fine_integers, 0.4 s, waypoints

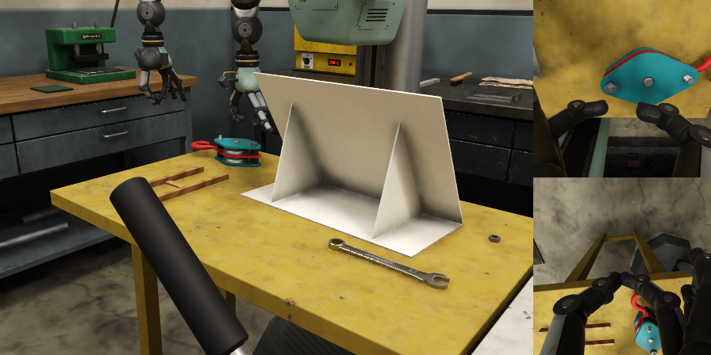R 462 -298 1003, 0 0 -100, -94 -33 0, 0, tips 0 -8 144, 23 78 145, 0 3 146, -23 77 145. L 302 -35 969, -1 0 -100, 29 -96 0, 28, tips 0 24 129, 23 -98 133, 0 -22 131, -23 -103 129. Base. Camera 864 1139 1263, -44 -84 -32, -89 46 0
46153,-29839,100305,25587,-18173,-49,0,0,-820,14419,2303,7770,14481,0,311,14566,-2303,7723,14546,30208,-3489,96904,-31046,-4679,124,2785,0,2361,12906,2303,-9829,13295,0,-2193,13092,-2303,-10265,12883,0,0,0

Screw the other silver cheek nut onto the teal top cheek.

46143,-29811,100281,25587,-18169,-56,0,0,923,13463,2303,7808,14476,0,-2360,12891,-2303,7715,14553,37174,-2288,97737,-29286,-11298,-81,2887,0,2346,12912,2303,-10162,12960,0,-2164,13080,-2303,-10272,12874,5,2,1
